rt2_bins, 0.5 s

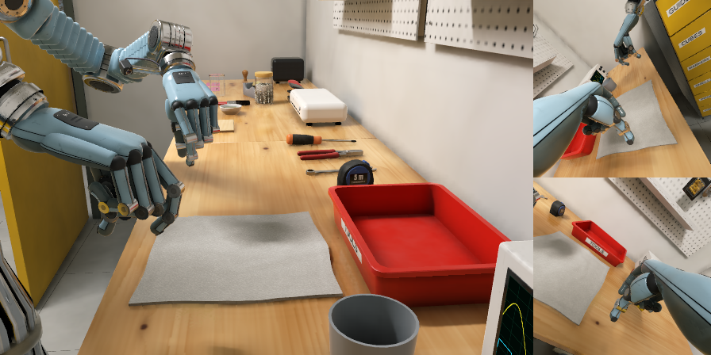R 536 98 982, 0 -1 -100, 75 66 0, 22, tips 17 53 128, 17 112 127, 7 69 82, -10 63 71, -21 61 63. L 354 329 980, 0 1 -100, -88 47 0, 23, tips 17 -52 128, 16 -112 127, 7 -69 82, -9 -63 72, -20 -60 63. Camera 990 -191 1215, -62 71 -33, 76 65 -1

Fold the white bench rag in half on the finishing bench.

0 110 150 90 129 128 182 234 128 134 127 128 126 128 128 128 128 128 128 129 128 128 128 112 96 91 128 127 93 229 128 124 128 128 132 128 128 129 125 128 128 126 128 128 125
